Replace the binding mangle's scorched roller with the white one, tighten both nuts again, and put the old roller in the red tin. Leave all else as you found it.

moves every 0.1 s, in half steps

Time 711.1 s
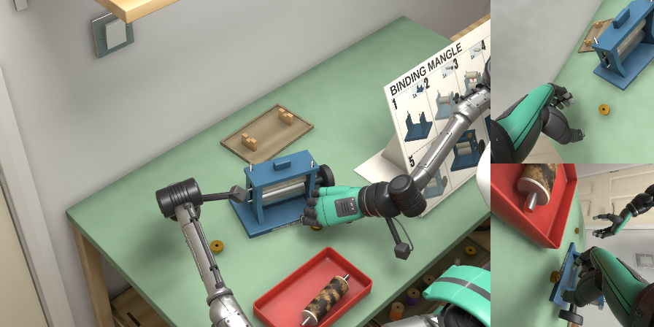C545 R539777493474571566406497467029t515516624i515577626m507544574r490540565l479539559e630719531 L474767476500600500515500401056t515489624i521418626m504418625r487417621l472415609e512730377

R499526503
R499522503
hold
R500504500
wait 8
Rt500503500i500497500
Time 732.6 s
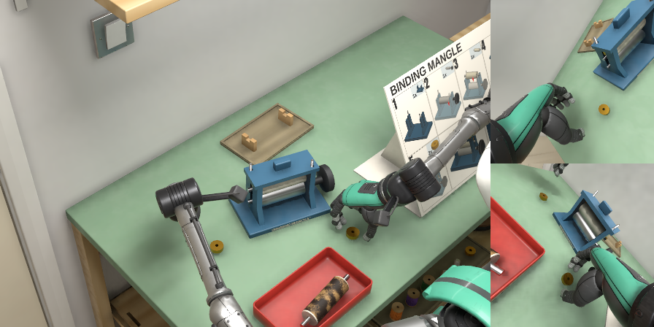C545 R557782488501600500419500558044t515517624i524576625m506576625r490540566l479539560e638734535 L474767476500600500515500401056t515489624i521418626m504418625r487417621l472415609e512730377

R499508498t500507499i500496499m500496499r500501498l500501498
R500506500t500501500i500499500m500499500r500500501l500501500
Ri500501500m500501500r500500501
Rl500500501
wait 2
R502502499t500502500m500499500
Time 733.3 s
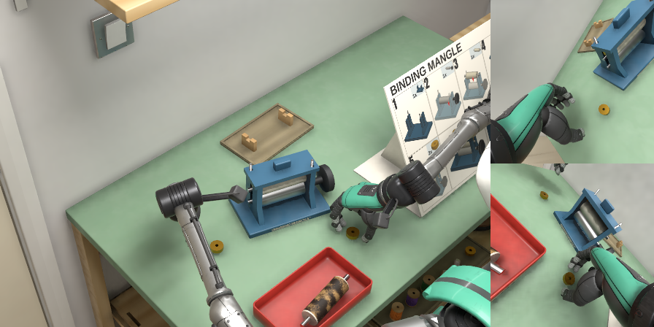C545 R557783488500600500419500558042t515518624i524575625m506575625r490540566l479540560e638734535 L474767476500600500515500401056t515489624i521418626m504418625r487417621l472415609e512730377

R502504499t500507499i500497500m500497499r500500499l500500499
Rt500505500i500496500m500495500r499500500l500499500
Rt500504500i500496500
Rt500503500i500496500m500496500r500500501
Rt500503500i500496500m500495500
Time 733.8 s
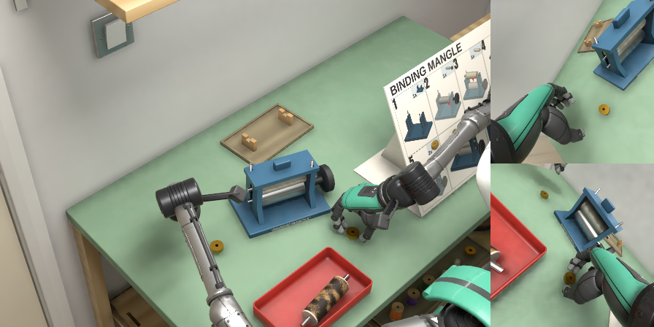C545 R558783488500600500419500558031t515524624i524571625m506570625r490540566l478539560e638735535 L474767476500600500515500401056t515489624i521418626m504418625r487417621l472415609e512730377

Rt500503500i500496500
Rt500503500i500496500m500496500
Rt499504500i500496500m500495500
Ri500496500
Rt500499500i500495500m500501500
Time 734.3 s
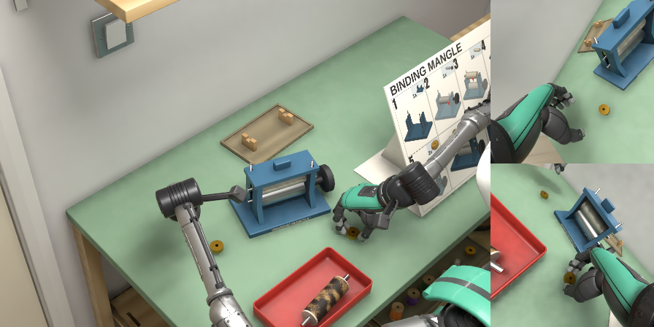C545 R557783488500600500419500558022t515528625i524565625m506565626r490540566l478539560e638734535 L474767476500600500515500401056t515489624i521418626m504418625r487417621l472415609e512730377

Rt500499500i500495500
Rt500506499i500499500m500497499r500500499
Rt501513497i499498499m500493498r500500497l501501498
hold
Rt501512497i499496498r500500497l501501497
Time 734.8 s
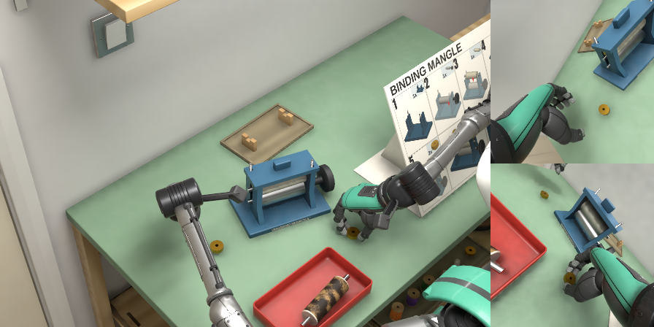C545 R558783488500600500419500558020t515529624i524563626m507564625r490540564l479539558e638734535 L474767476500600500515500401056t515489624i521418626m504418625r487417621l472415609e512730377

Rt501512497i499494498m499493498r500500497
Rr500500497l500500498
Rt501513497r500500497l500500498
Rm500493497r500500497l500500498
Rt501513496l500501498
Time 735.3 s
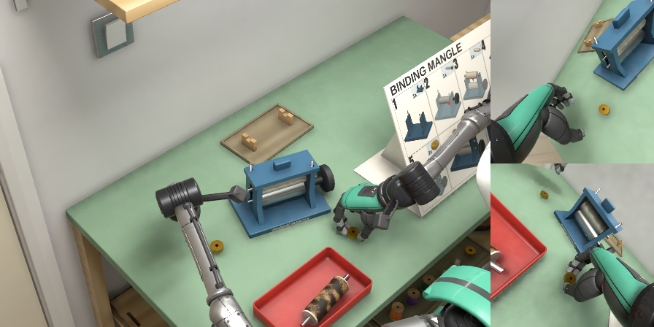C545 R558783488500600500419500558019t516529624i523563625m506564625r490540560l479540554e638734535 L474767476500600500515500401056t515489624i521418626m504418625r487417621l472415609e512730377

Rt500514496r500501497l500501498
R500498500l500501498
R500492500i499494498m500492497l500501498
R502484499t500515496r499501499
R502478499499498503500
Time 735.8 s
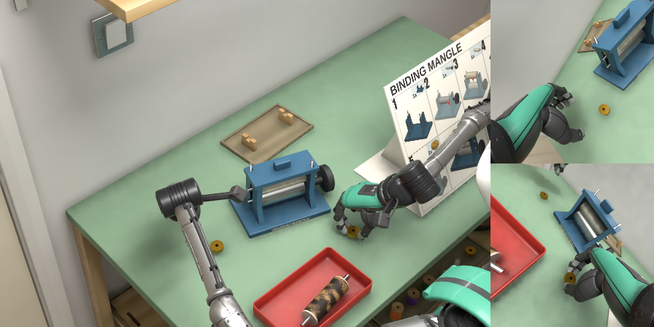C545 R558782488500600500419500558019t515529624i523563625m506564625r490541557l478542551e638734535 L474767476500600500515500401056t515489624i521418626m504418625r487417621l472415609e512730377

R500474500r500501499
R498470501t501516495i499494498m500491497r500502499
R498466501
R498464501
R498460504500498500500t501516495i499493498m499490496
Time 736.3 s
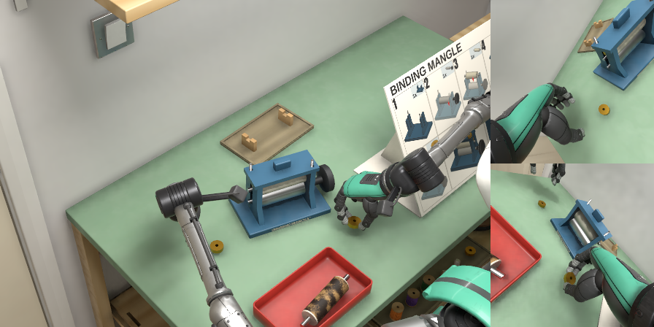C545 R557774488499600500418499557019t515529624i523563625m507564626r490543556l478542551e638730536 L474767476500600500515500401056t515489624i521418626m504418625r487417621l472415609e512730377

R494460506500496500500
R494458509500496500500
R492458510500496500500
R492458510500494500500
R490456511500494500500
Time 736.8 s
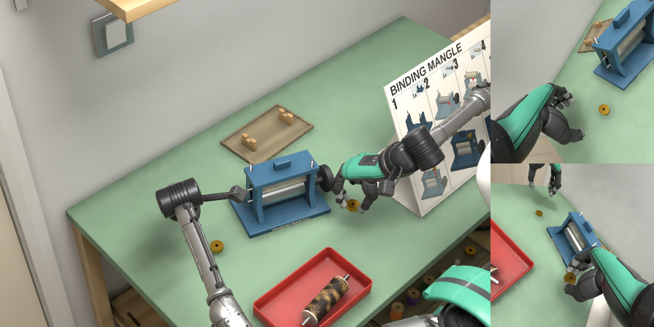C545 R555763490499600500416499554019t515530624i523563625m506564625r490543556l478542551e639726536 L474767476500600500515500401056t515489624i521418626m504418625r487417621l472415609e512730377

R489456512500494500500
R485458514500494500500
R482460516500494500500
R477458519500492500500
R475462520500492500500
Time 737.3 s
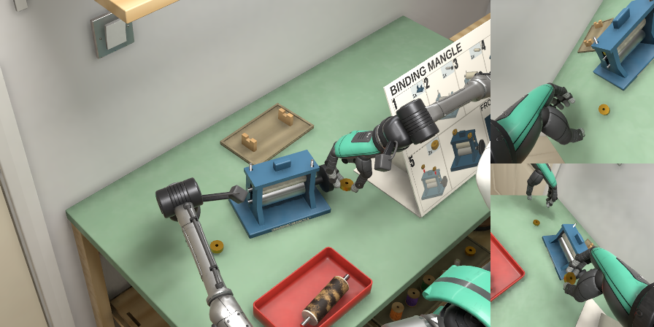C545 R551752494500600500413500549019t515530624i523563625m506564625r490543556l478542551e639722535 L474767476500600500515500401056t515489624i521418626m504418625r487417621l472415609e512730377

R474466523500494500500
R474472526501494502500
R475480527501494502500
R476488529500494500500
R475496527500494500500
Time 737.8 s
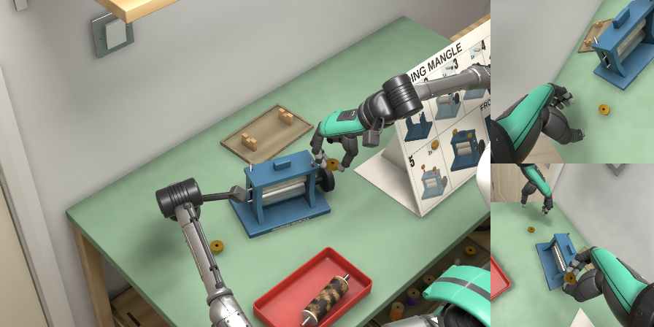C545 R544746501500600500410500544019t515530624i523563625m506564625r490543556l478542551e637720534 L474767476500600500515500401056t515489624i521418626m504418625r487417621l472415609e512730377

R473500529
R475502527501496502500
R478502525t500516495
R481502519500498500500
R485502514
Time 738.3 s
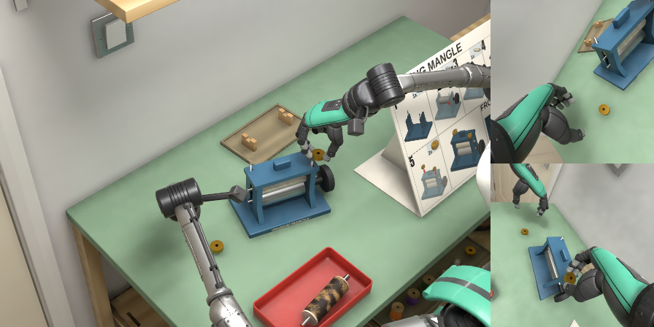C545 R537747508500600500409500541019t515530624i523563625m506564625r490543556l478542551e635721534 L474767476500600500515500401056t515489624i521418626m504418625r487417621l472415609e512730377

R490508511
R492512510
R496510505
hold
hold
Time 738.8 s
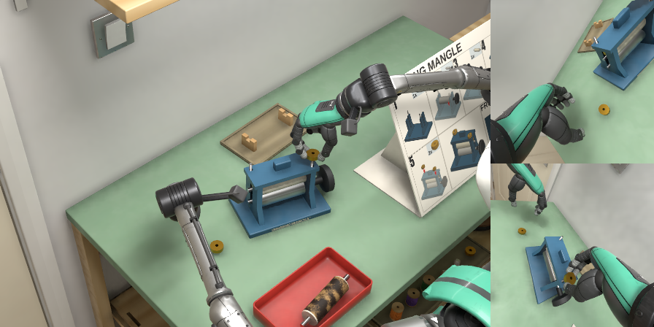C545 R536749510500600500409500541019t515530624i523563625m506564625r490543556l478542551e634722533 L474767476500600500515500401056t515489624i521418626m504418625r487417621l472415609e512730377

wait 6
R501500497
R501502497
hold
R502502499
R502502499
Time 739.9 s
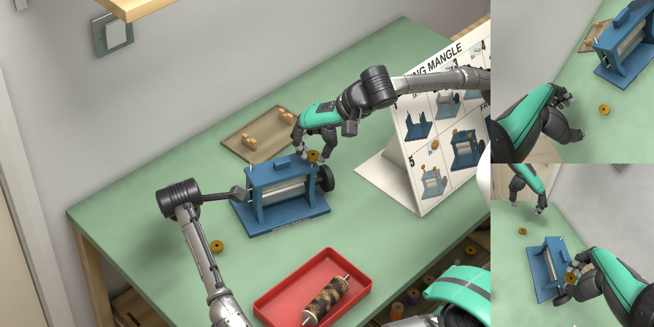C545 R536749510500600500409500541019t515530624i523563625m506564625r490543556l478542551e634722534 L474767476500600500515500401056t515489624i521418626m504418625r487417621l472415609e512730377

R500502500
R500502500
hold
R500502500
Rt499515495i499494498m500489495
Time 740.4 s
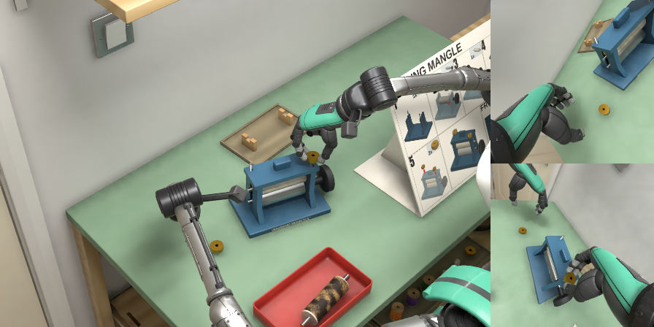C545 R536750510500600500409500541019t515530624i523563625m506564625r490543556l478542551e635722534 L474767476500600500515500401056t515489624i521418626m504418625r487417621l472415609e512730377

R502502499
R502502499
hold
R501502502
hold
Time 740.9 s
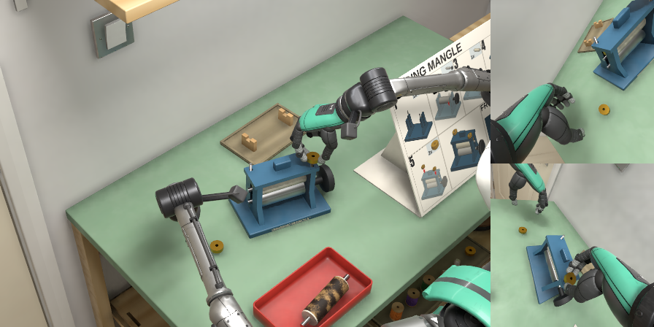C545 R536751510500600500409500540019t514529624i523562625m506564625r490543556l478542551e635723534 L474767476500600500515500401056t515489624i521418626m504418625r487417621l472415609e512730377

R502502499
hold
hold
R502502499t501516496
hold
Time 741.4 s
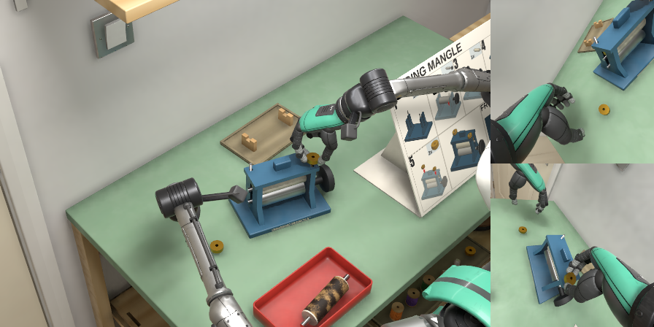C545 R536751510500600500409500541019t514529624i523562625m506564625r490543556l478542551e635723534 L474767476500600500515500401056t515489624i521418626m504418625r487417621l472415609e512730377

R500502500
R500502500
R502502499
R503502501
hold
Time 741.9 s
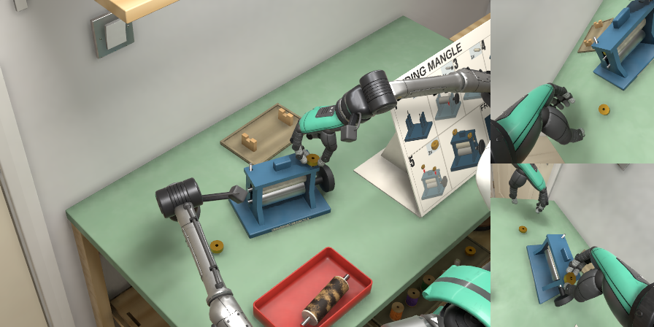C545 R536752510500600500409500541019t514529624i523562625m506564625r490543556l478542551e635723534 L474767476500600500515500401056t515489624i521418626m504418625r487417621l472415609e512730377

hold
R503500501
R503502501
R502498499
R501498502
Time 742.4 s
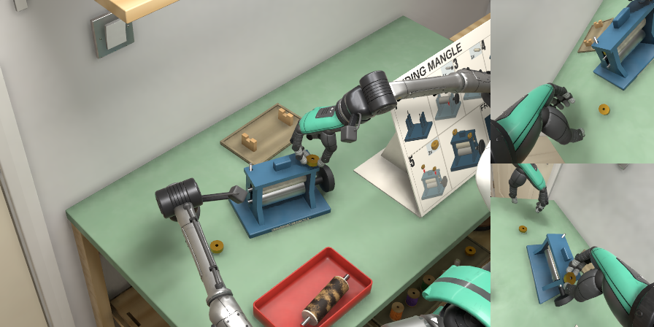C545 R536752510500600500409500541019t515529624i523563625m506564625r490543556l478542551e635723534 L474767476500600500515500401056t515489624i521418626m504418625r487417621l472415609e512730377

hold
hold
hold
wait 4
R503500501
hold
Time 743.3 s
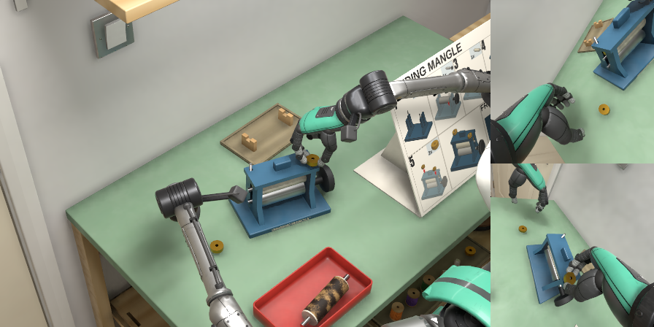C545 R536752510500600500409500541019t515529624i523563625m506564625r490543556l478542551e635723534 L474767476500600500515500401056t515489624i521418626m504418625r487417621l472415609e512730377

R502502499
hold
R502502499
R502502499
hold
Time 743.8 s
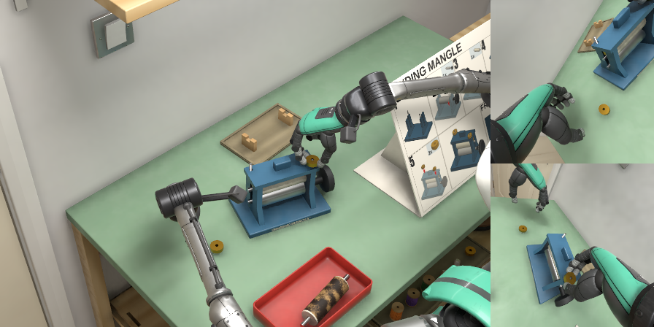C545 R536753510500600500409500541019t515530624i523563625m506564625r490543556l478542551e635724534 L474767476500600500515500401056t515489624i521418626m504418625r487417621l472415609e512730377

R502502499
hold
hold
R503502501
hold
hold
R500498500
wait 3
R503500501t499513496i499495499m500491496
Rt500505499i500498500m500497499
Rt500499500i500501500m500501500
Rt500499500
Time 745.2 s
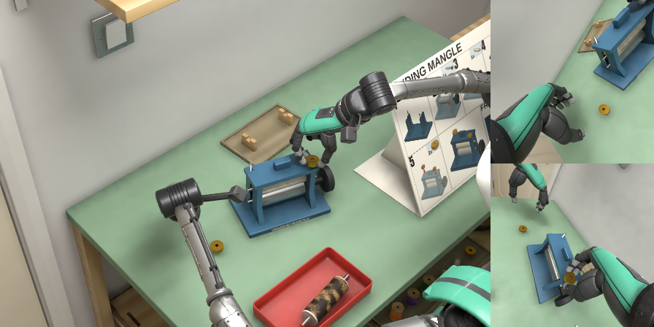C545 R536753510500600500409500541022t515528625i524565625m506566625r490543556l478542551e635724534 L474767476500600500515500401056t515489624i521418626m504418625r487417621l472415609e512730377

Rt500498500i500502500m500501500
R500500500t500498500i500502500m500502500
Rt500494500i500505500m500505500r500499501l500500501
Rt500494500i500507500m500506500r500498504
Ri500505500m500504500r500499503l501498505
Rr500499506l500499503
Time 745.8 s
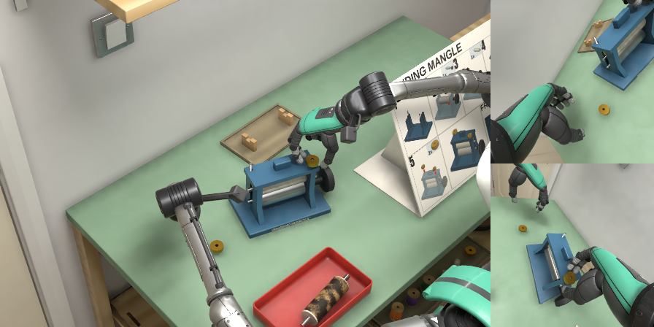C545 R536753510500600500409500541035t515522625i524572625m506572625r490541559l478541553e635724534 L474767476500600500515500401056t515489624i521418626m504418625r487417621l472415609e512730377

Rt500499500i500501500m500501500l501497504
Rt500498500i500502500m500502500r500500504l501498503
R499496498r500500502l501499503
R501490497t500493500i500507500m500506500r500500502
R502486499t500498500i500502500m500502500
